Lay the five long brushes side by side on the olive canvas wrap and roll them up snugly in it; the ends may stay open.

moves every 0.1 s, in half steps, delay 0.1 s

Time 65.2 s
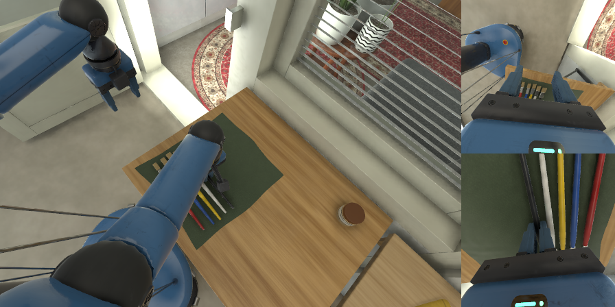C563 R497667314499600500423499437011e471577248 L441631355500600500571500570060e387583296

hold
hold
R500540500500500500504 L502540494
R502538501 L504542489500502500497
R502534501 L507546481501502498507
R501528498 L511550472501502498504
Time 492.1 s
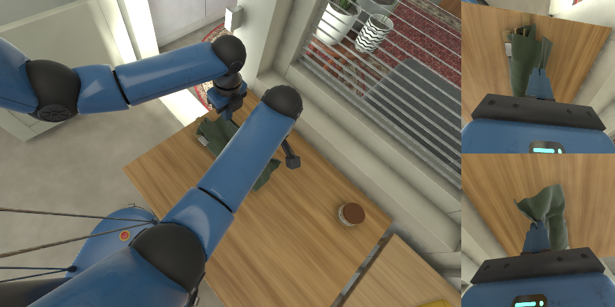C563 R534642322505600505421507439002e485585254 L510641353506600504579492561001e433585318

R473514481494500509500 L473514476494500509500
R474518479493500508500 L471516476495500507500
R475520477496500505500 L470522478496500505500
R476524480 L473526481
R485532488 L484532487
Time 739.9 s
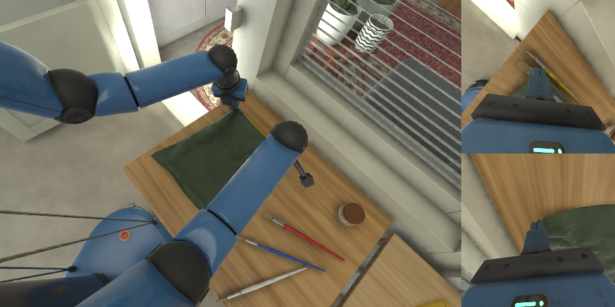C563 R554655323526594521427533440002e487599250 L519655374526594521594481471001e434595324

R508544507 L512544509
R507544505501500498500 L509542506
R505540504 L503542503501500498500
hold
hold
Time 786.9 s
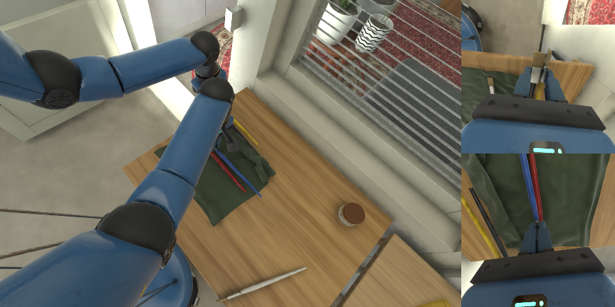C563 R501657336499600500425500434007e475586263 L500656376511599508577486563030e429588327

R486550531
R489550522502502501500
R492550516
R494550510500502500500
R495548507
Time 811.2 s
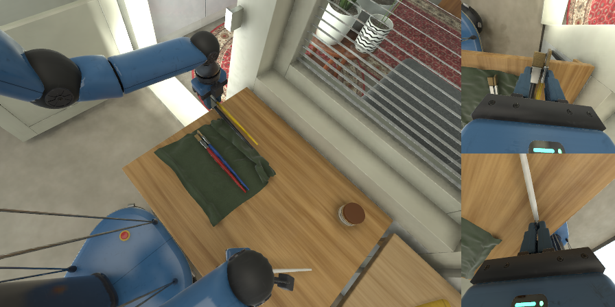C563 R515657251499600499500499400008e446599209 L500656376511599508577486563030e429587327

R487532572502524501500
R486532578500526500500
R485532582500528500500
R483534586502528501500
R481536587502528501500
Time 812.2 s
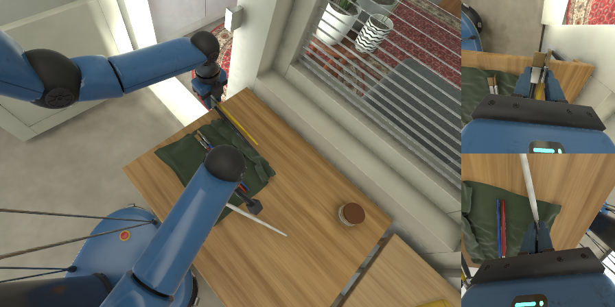C563 R505654296500600499452499412008e465599227 L500656376511599509577486563030e429587327

R476542583502524501500
R474542576502522501500
R474542571500518500500
R478542567500516500500
R480544561502514501500
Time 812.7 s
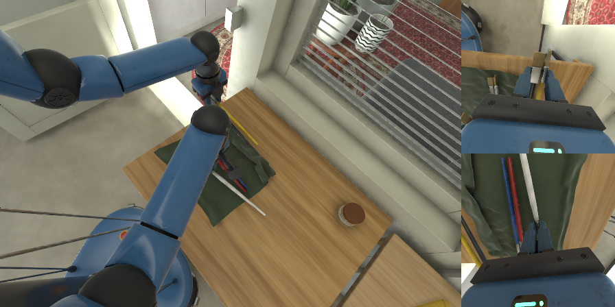C563 R498655318499600499435499424008e469595244 L500656376511599508577486563030e429587327

R481544555502512501500
R483546549500512500500
R484548541500510500500
R486548535502508501500
R489548528502506501500
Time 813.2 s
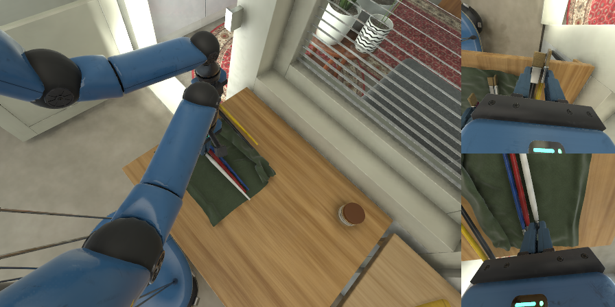C563 R493657332499600499426499433008e471590258 L500656376511599508577486563030e429587327

R492548520500504500500
R492550514
R494550510501502498500
R496548509
R498546506500502500500
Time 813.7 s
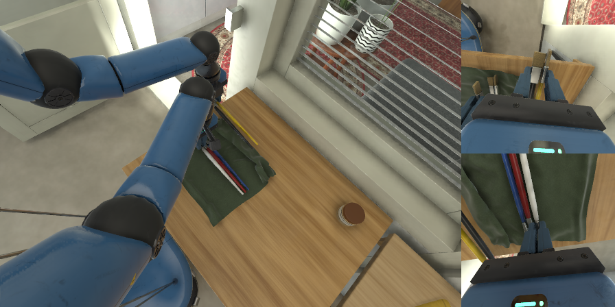C563 R491660338500600500423500436008e471586264 L500656376511599508577486563030e429587327

R499546504
R499546502
hold
R500540500
hold
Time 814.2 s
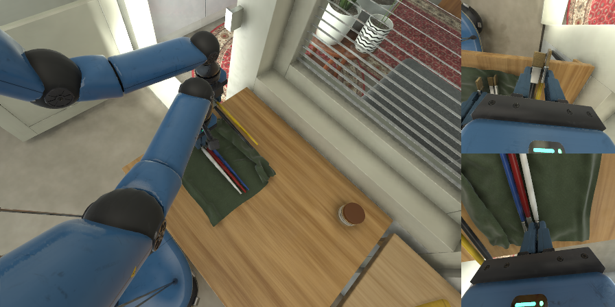C563 R490662339500600500423500436008e471585266 L500656376511599508577486563030e429587327

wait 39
R499544502
R501548503
R503548503
R504548501
R502546501
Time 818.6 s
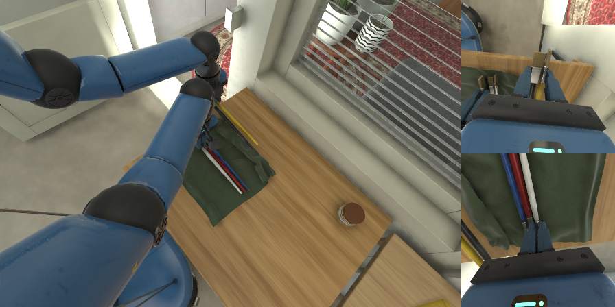C563 R491663340499600500423500436008e472584267 L500656376511599508577486563030e429587327

R500544500
R500542500
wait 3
R500540500500500500506
hold
hold
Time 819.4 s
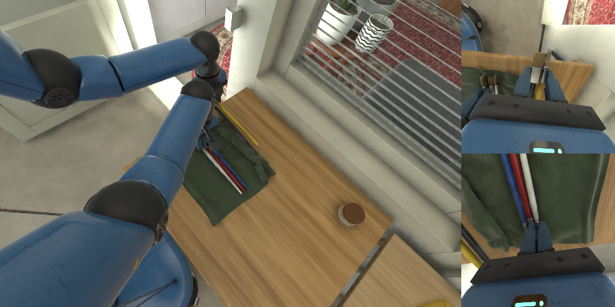C563 R491665340499600500423500436008e472583268 L500656376511599508577486563030e429587327

R500538500
hold
hold
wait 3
R499530497
R500522496
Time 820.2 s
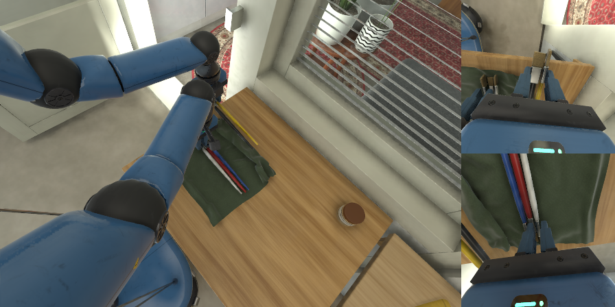C563 R491664340499600500423500436014e472583268 L500656376511599508577486563030e429587327

R501518492
R504516484500500500504
R505512476
R506514468
R508516458
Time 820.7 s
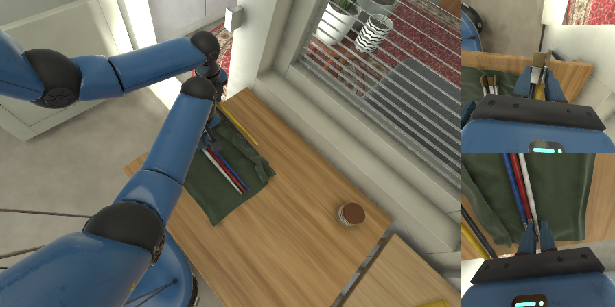C563 R492657336500600500423500436014e471587262 L500656376511599508577486563030e429587327

R510520448
R513524439
R516528431
R516534427
R511540427500500500503
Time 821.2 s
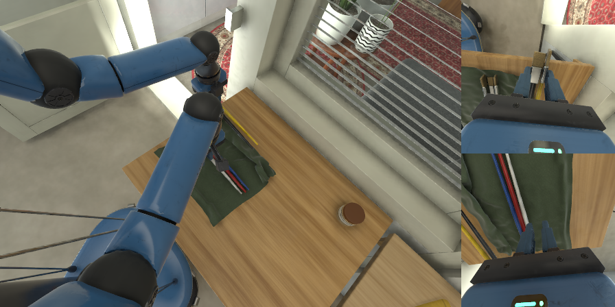C563 R496653320500600501423500436018e469595247 L500656376511599508577486563030e429587327

R510546431
R509550435498500499505
R506552440
R506552446
R502554456
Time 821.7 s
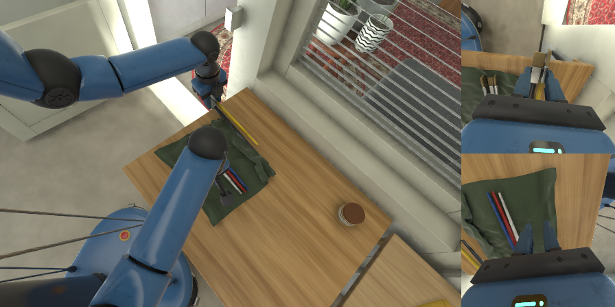C563 R498655302500600500423500436023e465599231 L500656376511599508577486563030e429587327

R499554465
R498552473
R498548482
R497544490
hold
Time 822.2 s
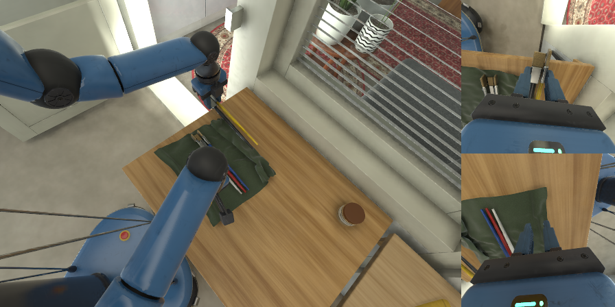C563 R498658294500600500423500436023e462600223 L500656376511599508577486563030e429587327

R500540500
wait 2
L500534494499500502500
L503530486
L502530479499500502500
L497532475499500504500
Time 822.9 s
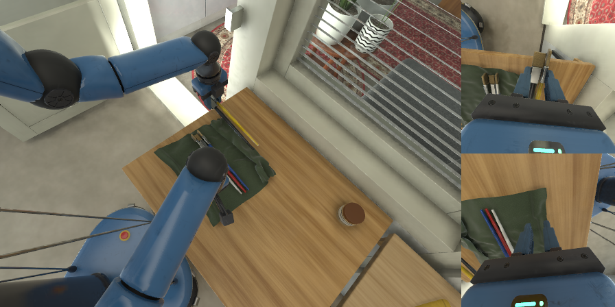C563 R498658294500600500423500436023e462600223 L501655375511599508577487563030e429587326

L497532469499500504500
L496534462497500503500
L492536456496500505500
L489536453496500505500
L487536450497500503500
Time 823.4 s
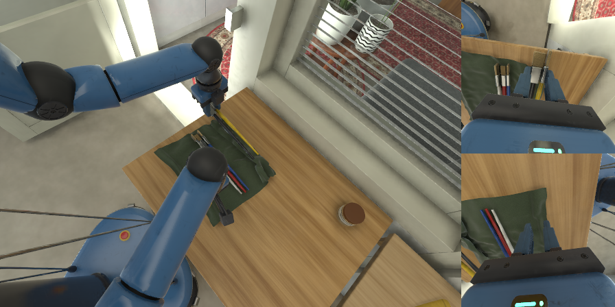C563 R498658294500600500423500436023e462600223 L500653365507600506577491563030e427590322

L488540448497500503500
L488544448496500505500
L489544453496500505500
L489546457497500503500
L489548461497500501500
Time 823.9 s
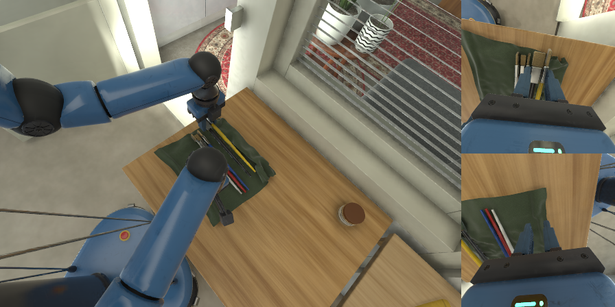C563 R498658294500600500423500436023e462600223 L496653351503600503577495563030e422593315

L489550468497500503500
L492550476
L495552481
L495552485
L497550492
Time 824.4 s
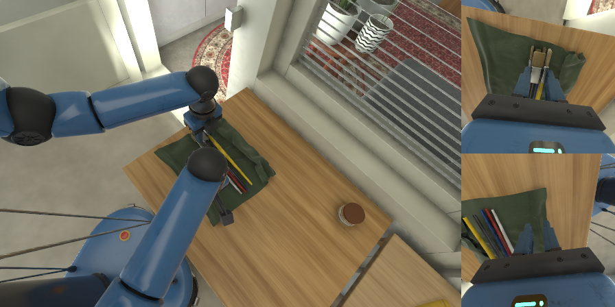C563 R498658294500600500423500436023e462600223 L494656343501600502577498563030e420595312

L500546496
L501544498
hold
hold
hold
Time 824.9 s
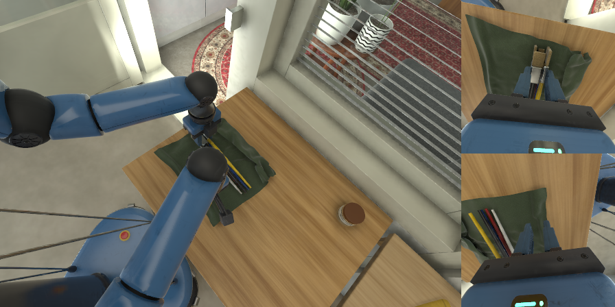C563 R498658294500600500423500436023e462600223 L494658342501600502577498563030e419595312

L500538500
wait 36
L499544502501500503500
L499548504505500504500
L499548504507500505500
L498548499507500505500
L498546499505500504500
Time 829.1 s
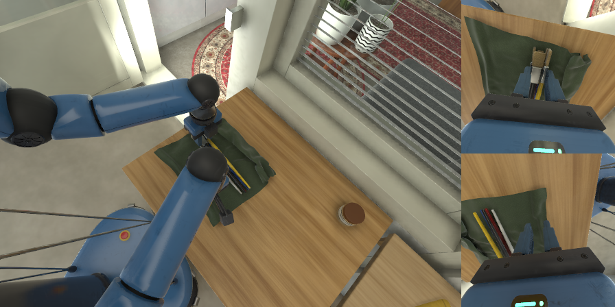C563 R498658294500600500423500436023e462600223 L494660343499600505577498563030e420594312

L500544500
L500544500
hold
hold
L499540502
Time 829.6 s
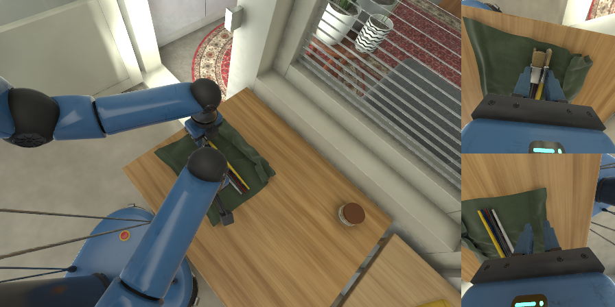C563 R498658294500600500423500436023e462600223 L494661343497600506577498563030e421594312

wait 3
L500540500502500501515
hold
L500540500500500500508
hold
hold
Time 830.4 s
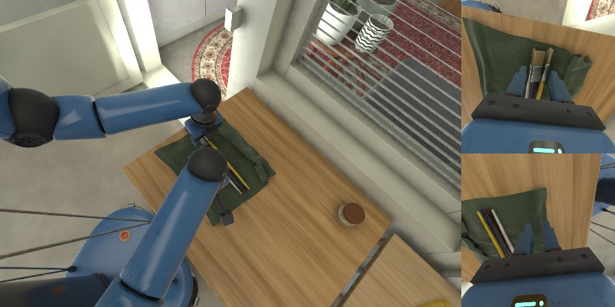C563 R498658294500600500423500436023e462600223 L493661343497600507577498563045e421594312

hold
hold
hold
L498530499
L496520499
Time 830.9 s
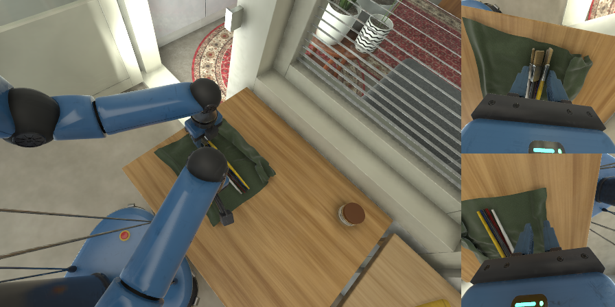C563 R498658294500600500423500436023e462600223 L494661343497600507577498563038e421594312

R500542500 L493516495497500501503
L492514493496500500497
R498542499 L487514489496500499500
R498542499 L482516485496500499495
L479520481
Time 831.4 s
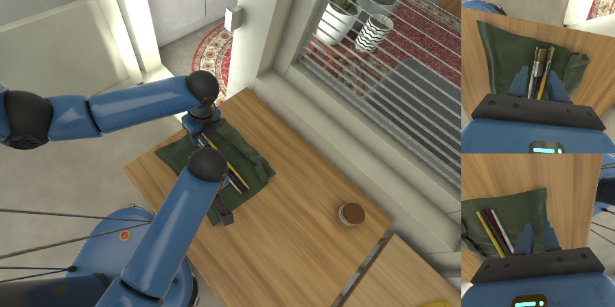C563 R498658294500600500423500436023e462600223 L492655341498600504577499563041e418595311

R499542497 L475526477496500499489
L470532471
R500542500 L469536469498500499497
R500542500 L468544466498500499500
R500542500 L466550465496500499500
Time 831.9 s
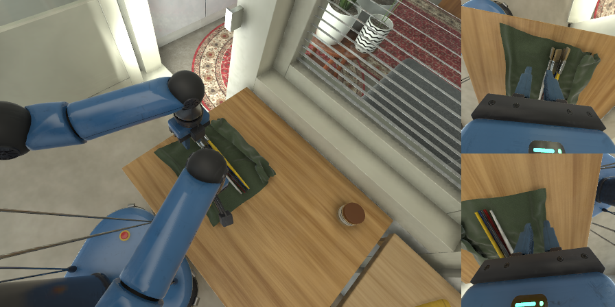C563 R498659294500600500423500436023e462600223 L484651335499600502577499563027e409598307

R498542499 L469556469
R498542499 L472560472498500499497
R500542500 L476564473
R500542500 L479564477
R500542500 L486562482
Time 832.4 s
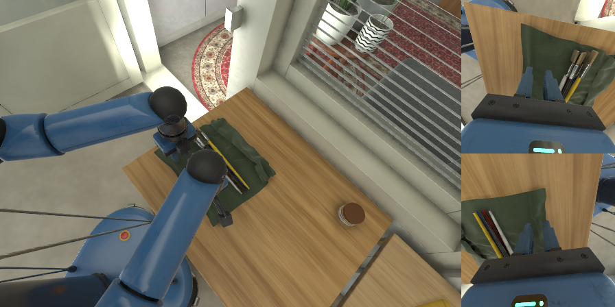C563 R497660294500600500423500436023e462600223 L476656326500600500577500563024e400600303

R500542500 L490558487
L494550493
hold
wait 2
R500538500 L500538500
Re500514500 Le498514499
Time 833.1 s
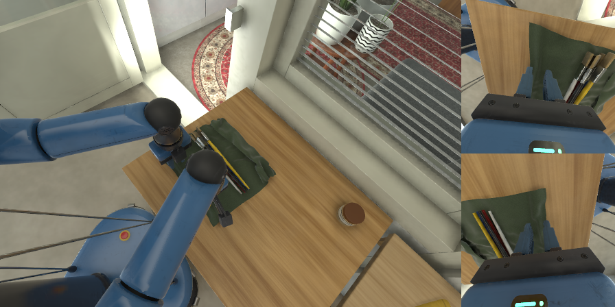C563 R497660294500600500423500436023e462600223 L474660323500600500577500563024e397600302

R500538500e499528497 Le498528499
Re499534497 Le498534499
Re500532500 Le500532500
Re500530500 Le500530500
R500540500e500526500 Le500526500
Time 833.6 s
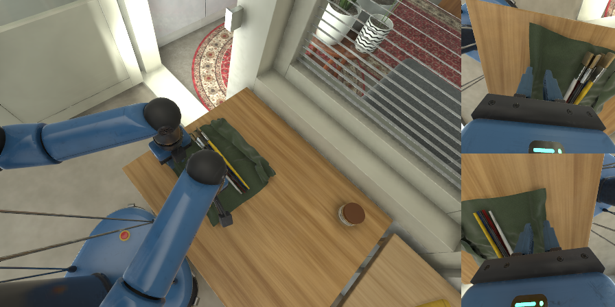C563 R497660294500600500423500436023e462606223 L474660323500600500577500563024e397607302

R500542500 L500540500
hold
R500540500
hold
hold
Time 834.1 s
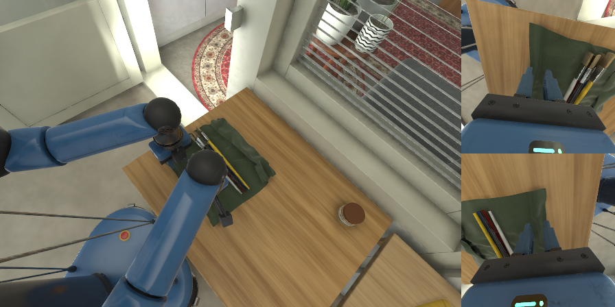C563 R497660294500600500423500436023e462610223 L474660323500600500577500563024e397610302

R496550499499500502503 L496552494500500500505
R493560495 L493562491
R495564496 L494564493
R498562499 L497560497500500500497
R500560500 L499558497
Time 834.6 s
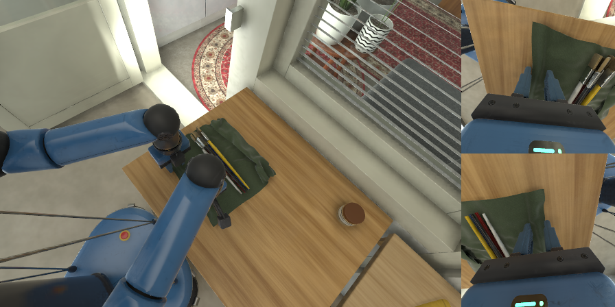C563 R497664293499600500423499436026e462610222 L473664322500600500577500563029e396610301

R500558500 L501556498
R500552500 L501550498
L500544500
hold
hold
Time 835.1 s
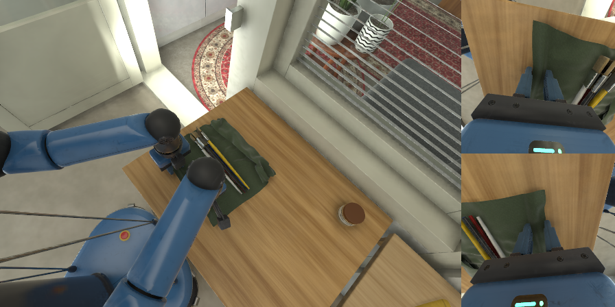C563 R497668293499600500423499436026e462610222 L473667322500600500577500563026e396610301

hold
hold
hold
R500542500 L500540500
L500542500
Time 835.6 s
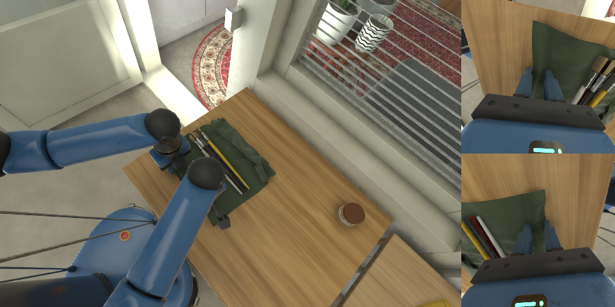C563 R497668293499600500423499436026e462610222 L473667322500600500577500563026e396610301

R500542500 L500544500
R500544500 L500544500
R500544500 L500544500
R500544500500500500490 L500544500500500500490
R500546500500500500490 L500544500500500500490
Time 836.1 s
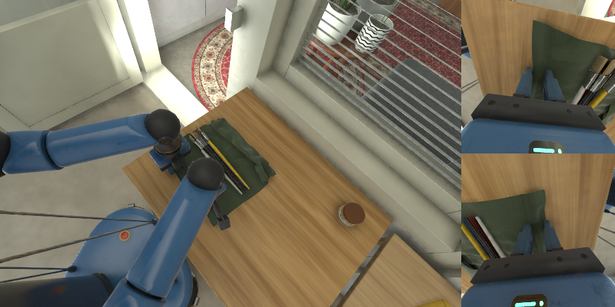C563 R497668293499600500423499436026e462610222 L473668322500600500577500563026e396610301

R500544500500500500490 L500544500500500500490
hold
L498544499500500500490
R501544498500500500492 L498544499499500502492
R501544498500500500492 L498544499499500502493
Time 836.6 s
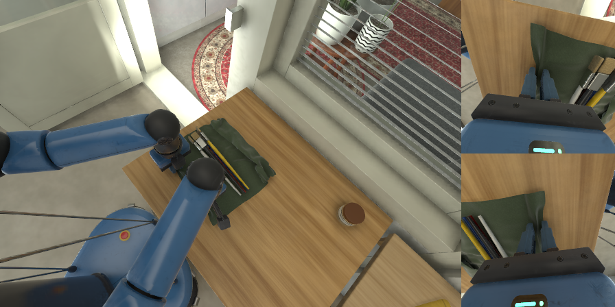C563 R497668293499600500423499436016e462610222 L473667322501600501577499563009e395610301

R501544498500500500492
hold
R500544500500500500494
R500544500 L496544500
R500544500499500502495
